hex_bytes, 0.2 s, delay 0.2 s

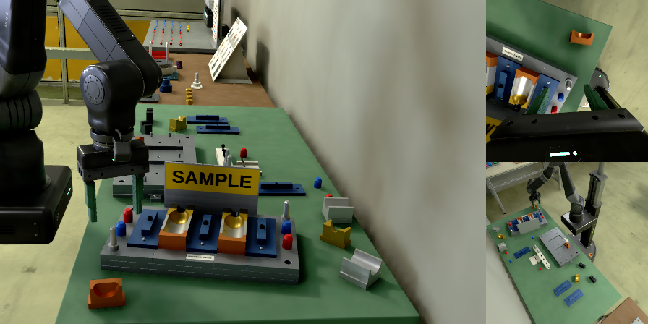R -198 433 821, 0 100 2, -88 1 -47, 68. Base. Camera 1412, 2 37 93, 100 -6 0

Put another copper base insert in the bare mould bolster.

99686A90B80C80E8F1620800800800
